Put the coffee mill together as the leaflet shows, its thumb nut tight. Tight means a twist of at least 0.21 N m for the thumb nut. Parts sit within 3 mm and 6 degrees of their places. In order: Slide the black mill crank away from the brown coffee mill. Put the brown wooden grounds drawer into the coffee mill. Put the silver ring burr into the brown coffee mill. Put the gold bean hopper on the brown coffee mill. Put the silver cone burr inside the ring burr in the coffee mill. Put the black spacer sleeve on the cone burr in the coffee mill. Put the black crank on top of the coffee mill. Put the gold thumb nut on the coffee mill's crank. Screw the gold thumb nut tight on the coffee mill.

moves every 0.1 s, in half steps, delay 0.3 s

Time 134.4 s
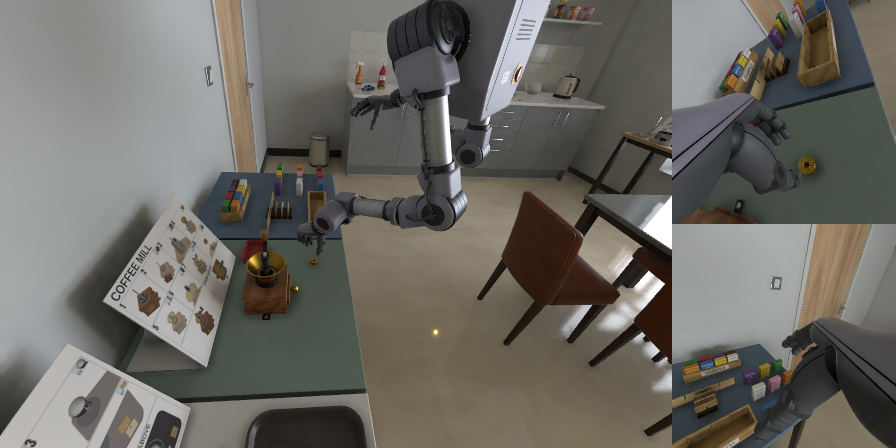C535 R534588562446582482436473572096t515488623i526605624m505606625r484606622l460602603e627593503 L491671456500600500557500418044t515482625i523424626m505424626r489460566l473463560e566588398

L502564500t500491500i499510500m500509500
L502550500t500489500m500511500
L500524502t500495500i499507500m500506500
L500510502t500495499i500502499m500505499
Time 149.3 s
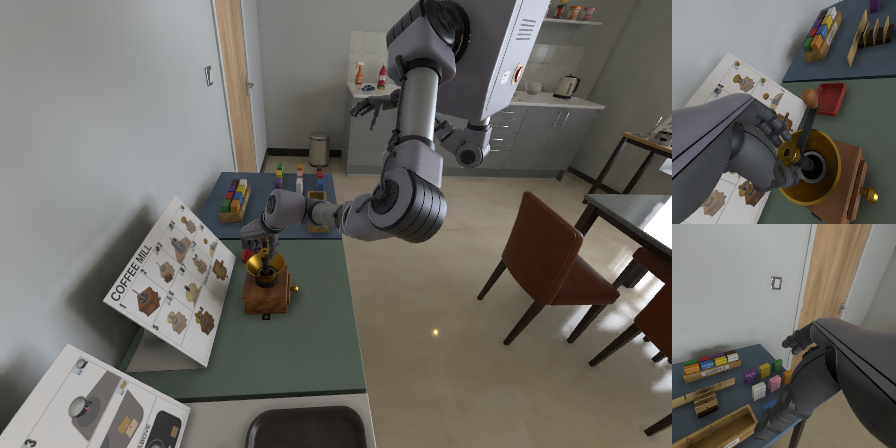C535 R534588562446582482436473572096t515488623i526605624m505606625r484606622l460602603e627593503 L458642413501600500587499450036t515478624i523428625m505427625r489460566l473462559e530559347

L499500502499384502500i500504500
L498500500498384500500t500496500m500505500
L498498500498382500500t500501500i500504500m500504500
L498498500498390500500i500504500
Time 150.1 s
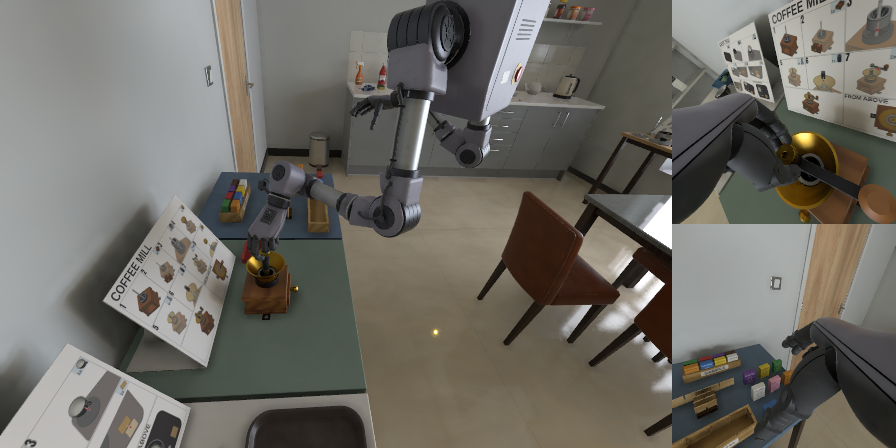C535 R533588563446582482436473572096t515488623i526605624m505606625r484606622l460602603e627593503 L457642414499600501538499593028t515476625i522434625m505434625r489460566l473462559e538591392

L502500500498574499500t503471489m500515493r500500497l500500497
L504500499500600500500t503470489i499512496m500517493r500500497
L503500497500612500500t502475491i499510497m500515494l500500498
L501500498500616500500t501479493i499508498m500512496r500500497l500500498
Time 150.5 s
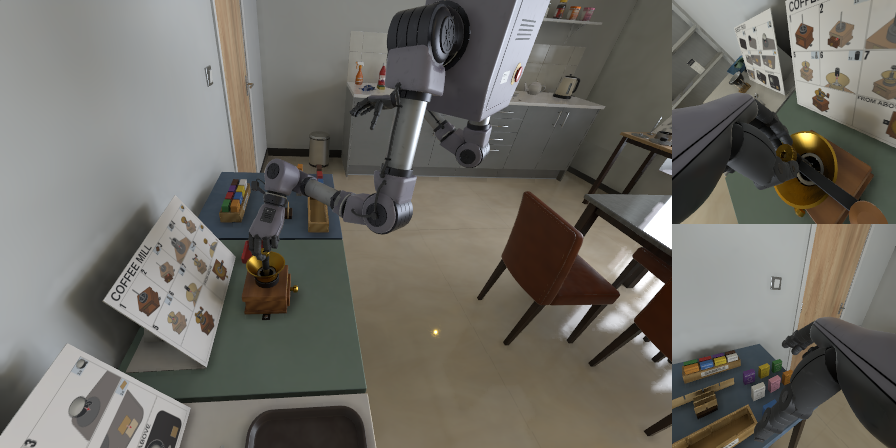C535 R533588563446582482436473572096t515488623i526605624m505606625r484606622l460602603e627593503 L457642414500600500538500592021t515471624i522436624m505435625r489460563l473462557e535592395

L501500498500616500500t499482495i500505499m500509497l500500498
L501500496500620502500t499486496i500503499m500507497r500499497l500499498
L501502496502616501500t498489497i500502499m500506497l500499498
L503500495502616500500t498491497i500501499m500505498r500499498l500499498
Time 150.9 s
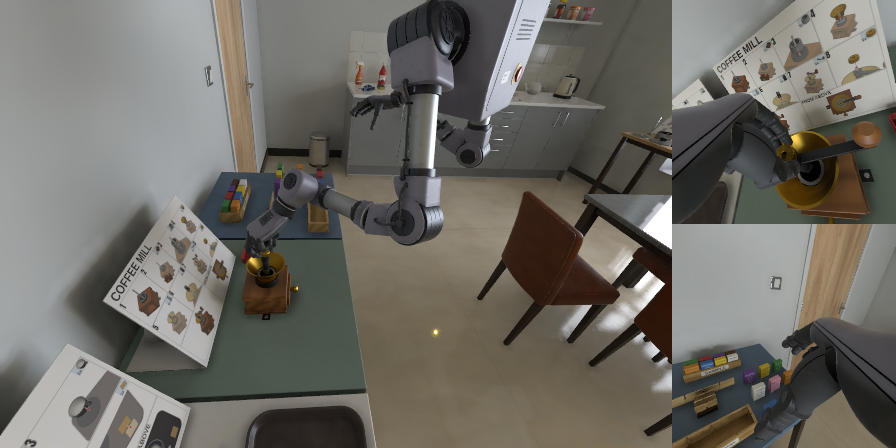C535 R534588563446582482436473572096t515488623i526605624m505606625r484606622l460602603e627593503 L457642414501600500594499534021t517472624i522437624m505436625r489460560l473462555e545585377

L501500496502610500500t498490498i500502500m500506498r500499498l500499498
L499500494502596500500t498486496i500505499m500509497r500499499
L497500495500580500500t499479493i499509498m500512495l500499499
L497500497500568500500r500499500
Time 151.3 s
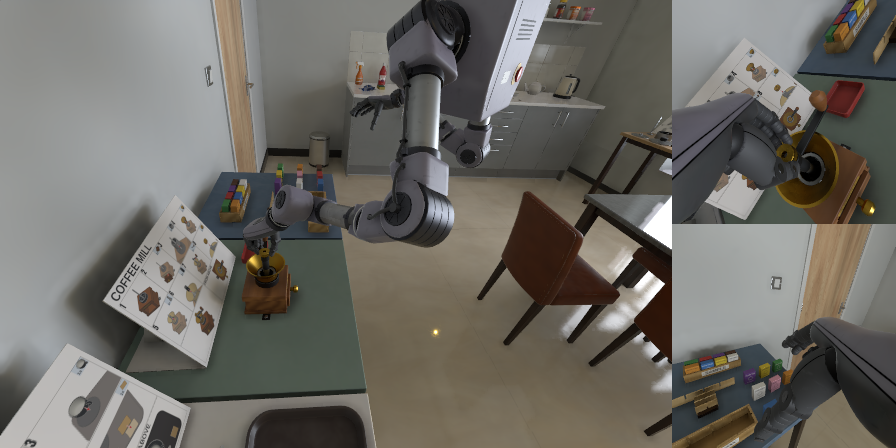C535 R534588562446582482436473572096t515488623i526605624m505606625r484606622l460602603e627593503 L458642414500600499587499451022t516472624i522435624m505435625r488458557l473461552e536566352

L497500495500566500500t498481494i500507498m500511496
L497500495500566500500t498482495
L495500495500568500500t498483495m500510496
L495500495500570498500t498484495i500506498
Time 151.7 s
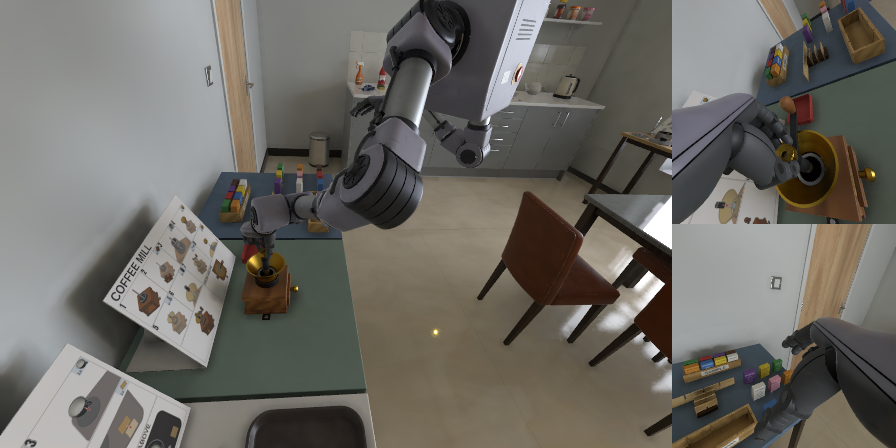C535 R534588562446582482436473572096t515488623i526605624m505606625r484606622l460602603e627593503 L458642414500600500545500411021t516471624i522436625m505435625r488457556l472460551e518550344

L495500497500584498500t498485496
L495498497500604500500t498486496
L496498499500614500500t499484495i500507498m500511496
L494500499500616500500t499486496m500510497
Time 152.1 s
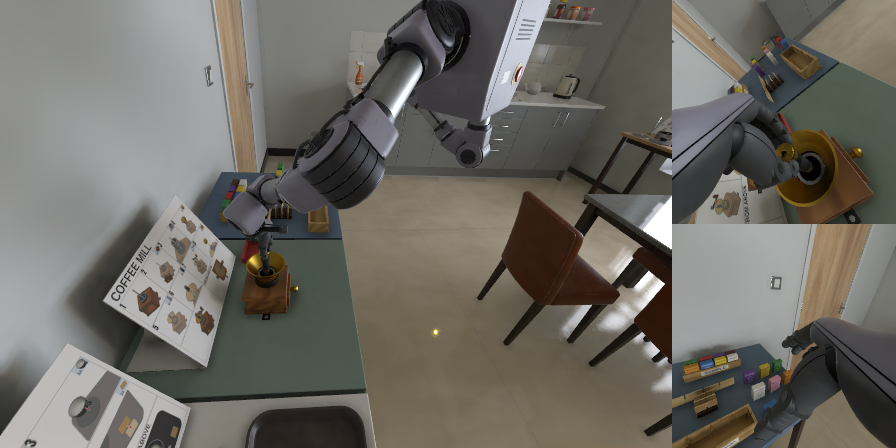C535 R534588562446582482436473572096t515488623i526605624m505606625r484606622l460602603e627593503 L458642413500600499495499400021t515471624i522435625m505434625r488457556l472460551e504544346

L494500499500612498500t500494499i500502500m500504499
L494500501498598499500t501500500i500499500m500500499
L495498503498564499500t500501500m500500499
L497498503498528499500i500499500m500499500
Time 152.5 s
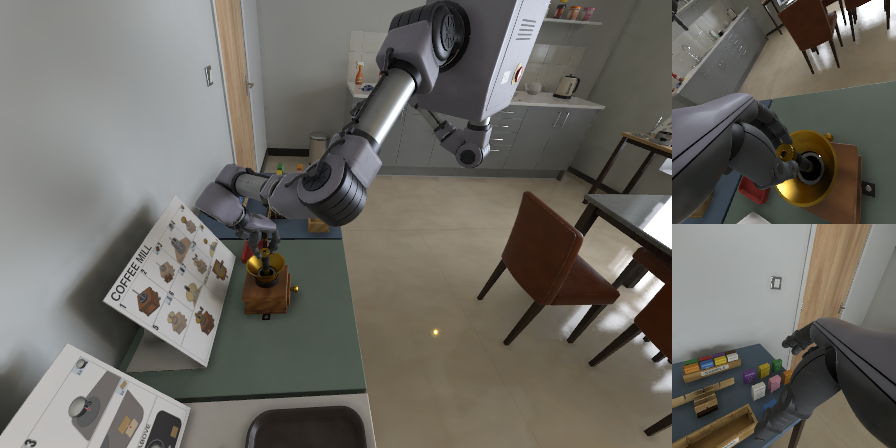C535 R534588562446582482436473572096t515488623i526605624m505606625r484606622l460602603e627593503 L458642413499600501422500437022t515471624i522436624m505434625r488457556l472460551e502561360

L498500500t499501500
Lt499502500i500499500m500498500
Lt500506500i500495500m500495500r500501502l500501502
L500500500500484500500i501494500r500501505l500501504
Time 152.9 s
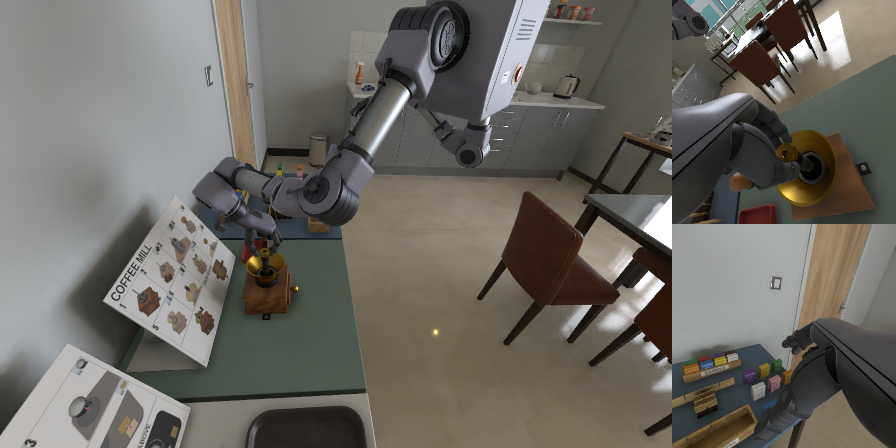C535 R534588562446582482436473572096t515488623i526605624m505606625r484606622l460602603e627593503 L457642413500600500404500471026t516473624i522433625m505432625r488457556l472460551e501572374

L500502500500448502500t500503500r500501505l500501504
L501502498500416502500i500499500r500501505l500501505
L502500500500396500500r500501505l500501504
L500498502502386500500r500501504l500501504
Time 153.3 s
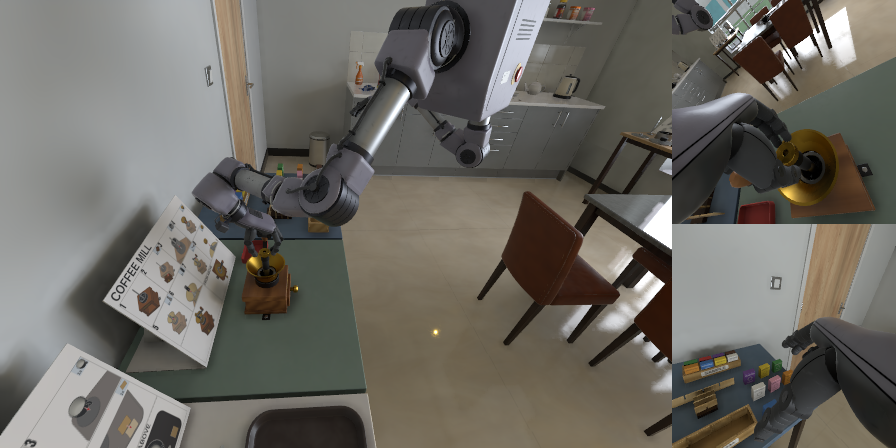C535 R534588563446582482436473572096t515488623i526605624m505606625r484606622l460602603e627593503 L457642413500600500408500462036t515478624i523428625m505428625r488458559l473461554e501572373

L500498500502386501500r500501503
L500500500502394501500
L502500501502410501500
L503500503502424501500
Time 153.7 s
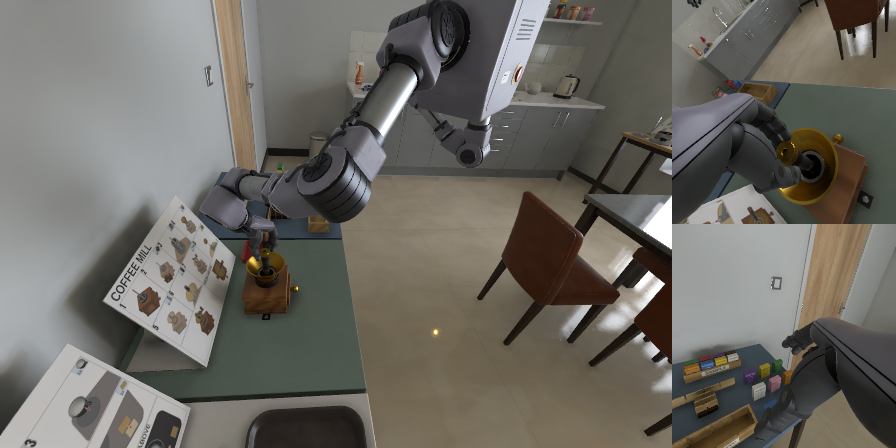C535 R533588562446582482436473572096t515488623i526605624m505606625r484606622l460602603e627593503 L457642413500600498461498408036t515478624i523428625m505427626r489459565l473462559e502556355

L501498504502434501500
L501498504502434501500
L501498504503432503500
L503500503503430503500
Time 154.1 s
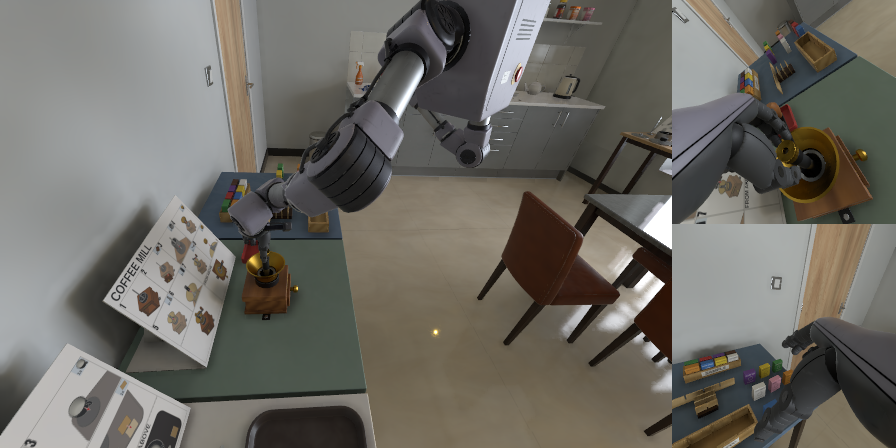C535 R533588562446582482436473572096t515488623i526605624m505606625r484606622l460602603e627593503 L457642413501600498524498403036t515479624i523428625m505427626r489460566l473462560e506544345

L503502503500426502500
L499502502499410502500
L499500502499394502500
L499500502500388502500
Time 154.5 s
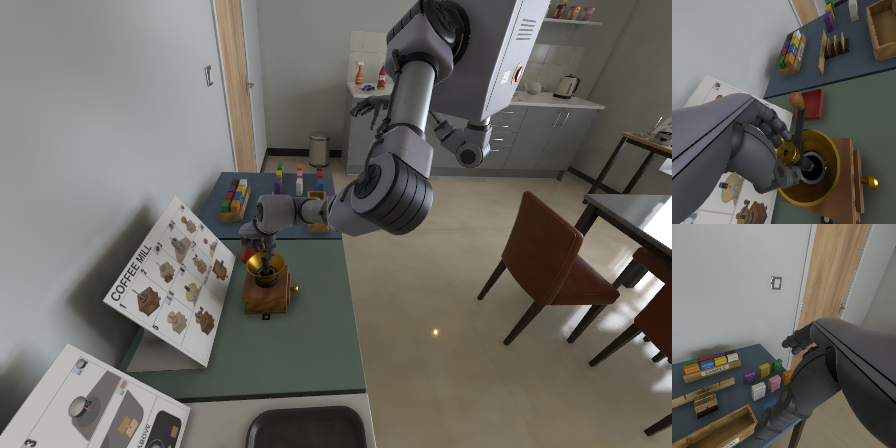C535 R534588562446582482436473572096t515488623i526605624m505606625r484606622l460602603e627593503 L458642414501600500569499428036t515479624i523428625m505427626r489460566l473462560e522553345

L497498503500382502500t500498500i500501500m500503500
L497498503499382502500t500495500i500504500m500506500
L499500502498382500500
L500500500498384500500t500501500i500504500m500506499
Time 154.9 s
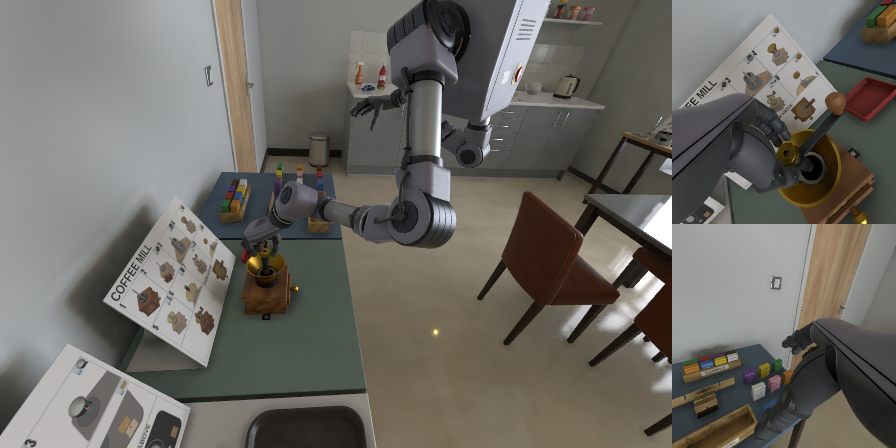C535 R534588562446582482436473572096t515488623i526605624m505606625r484606622l460602603e627593503 L457642414501600501600499497036t515478624i523428625m505427626r489460566l473462560e540572357

L498498499496386501500i500504501m500503500
L498498500498394499500m500502500
L498498500498412499500t500497500i500499500
L500498500498452499500t501485497i500504498m500506497r500500498l500500499
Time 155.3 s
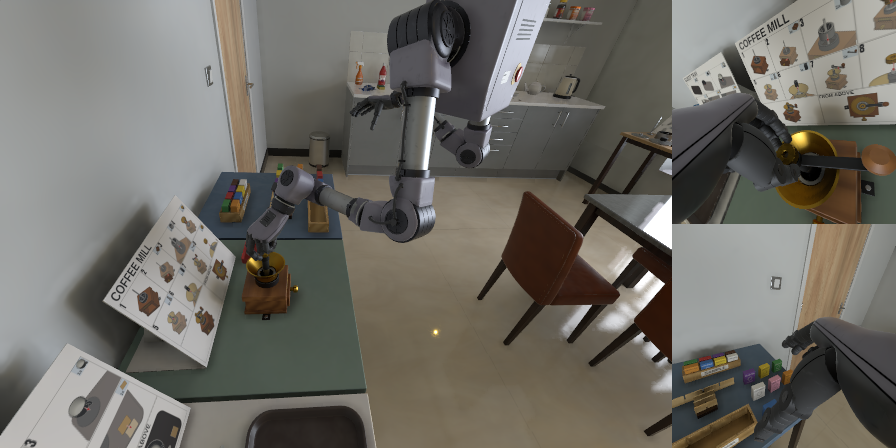C535 R534588562446582482436473572096t515488623i526605624m505606625r484606622l460602603e627593503 L457642414500600501566499575029t515476624i522432625m505434625r489460566l473462560e543588383

L502500501498496499500t502472492i499511496m500513494r500500497l500500497
L502500501498546499500t503472490i499512496m500515493
L502500500500582500500t503473490i499510497m500516493r500500497
L501500498500604500500t502472489i499511496m500517492r500500497l500500498
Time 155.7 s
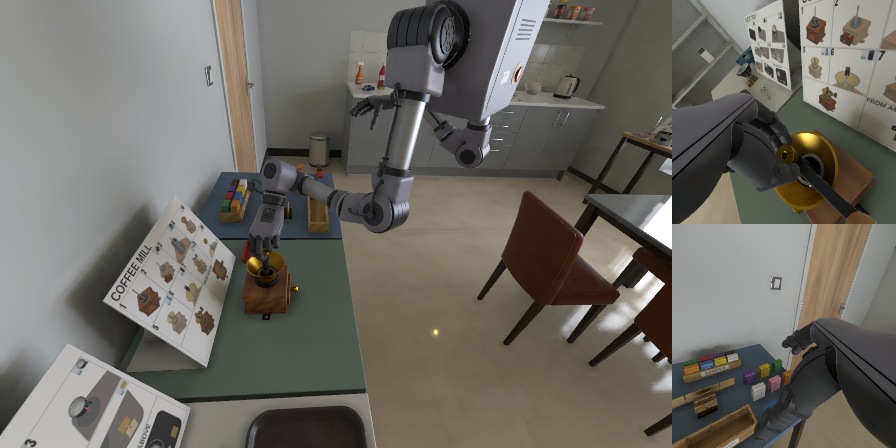C535 R533588563446582482436473572096t515488623i526605624m505606625r484606622l460602603e627593503 L457642414500600501522500598024t515473624i522435625m505434625r489460565l473462559e533592396

L500500498500614500500t501474490m500516493l500500498
L500500498500616500500t500475491i499509497m500514494r500500497l500500498
L501498498500616502500t500478492i499507498m500513495l500500498
L501500498502620501500t500480494i500506499m500511496r500499497l500499498
